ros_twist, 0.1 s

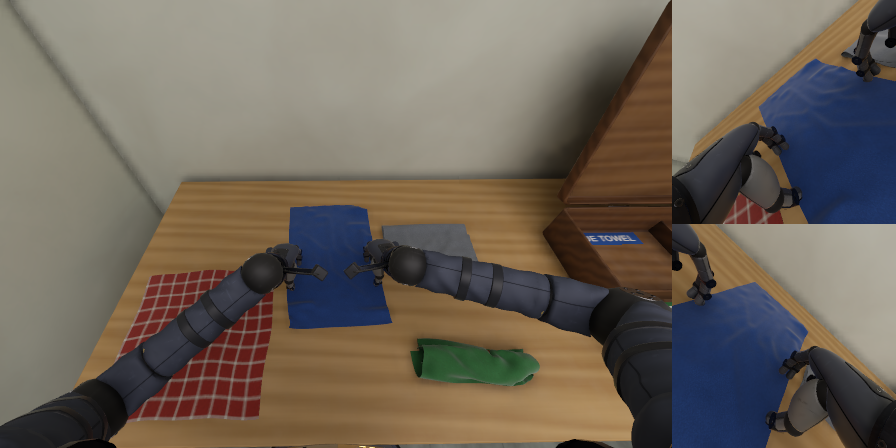R 499 -97 42, 2 3 -100, 99 16 2, 56, tips 15 11 125, 24 82 125, 7 82 125, -10 40 66, -22 39 59. L 486 109 43, 3 -2 -100, -100 4 -3, 56, tips 15 -11 124, 24 -82 125, 6 -82 125, -10 -40 66, -21 -39 59. Base. Head 0 50. Camera 128 0 670, 64 0 -77, 0 -100 0

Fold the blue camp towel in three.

right_twist: {linear: {x: 0.034, y: 0.000, z: -0.056}, angular: {x: 0.00, y: 0.00, z: 0.00}}
right_gripper: {position: 0.056}
right_thumb: {thumb_x: 0.000, thumb_y: 0.000, thumb_z: 0.000}
right_index: {index_x: 0.000, index_y: 0.000, index_z: 0.000}
right_middle: {middle_x: 0.000, middle_y: 0.000, middle_z: 0.000}
right_ring: {ring_x: 0.000, ring_y: 0.000, ring_z: 0.000}
right_little: {little_x: 0.000, little_y: 0.000, little_z: 0.000}
left_twist: {linear: {x: 0.026, y: -0.009, z: -0.055}, angular: {x: 0.00, y: 0.00, z: 0.07}}
left_gripper: {position: 0.055}
left_thumb: {thumb_x: 0.000, thumb_y: 0.000, thumb_z: 0.000}
left_index: {index_x: 0.000, index_y: 0.000, index_z: 0.000}
left_middle: {middle_x: 0.000, middle_y: 0.000, middle_z: 0.000}
left_ring: {ring_x: 0.000, ring_y: 0.000, ring_z: 0.000}
left_little: {little_x: 0.000, little_y: 0.000, little_z: 0.000}
cmd_vel: {linear: {x: 0.000, y: 0.000}, angular: {z: 0.00}}
head: {pan: 0.00, tilt: 0.00}
